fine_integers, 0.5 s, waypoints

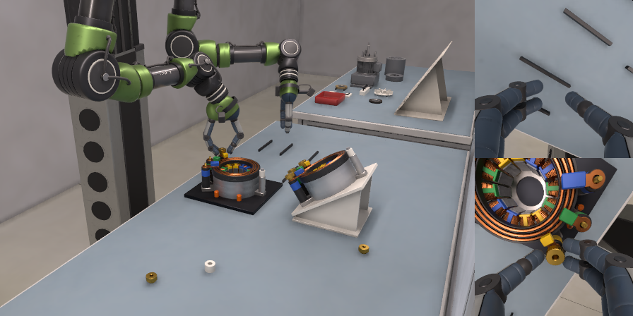R 219 -9 900, -1 -2 -100, -95 -32 1, 21, tips 0 -20 145, 12 19 146, -12 17 146. L 362 259 892, 0 0 -100, 22 -98 0, 26, tips 0 22 146, 12 -21 147, -12 -21 147. Base. Camera 548 -1153 1365, -22 90 -38, 97 24 0
21899,-932,89993,25427,-18176,74,2081,0,-1994,14516,1151,1863,14646,-1152,1731,14569,36198,25861,89241,31198,3432,-7,2575,0,2213,14551,1151,-2083,14674,-1151,-2063,14660,0,0,0

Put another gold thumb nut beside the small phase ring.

22531,-1549,91828,25160,-18401,89,2739,0,-2297,14515,1151,2215,14648,-1152,2187,14651,36203,25847,89236,31202,3431,6,2566,0,2206,14555,1152,-2094,14710,-1152,-2070,14716,7,-1,-1
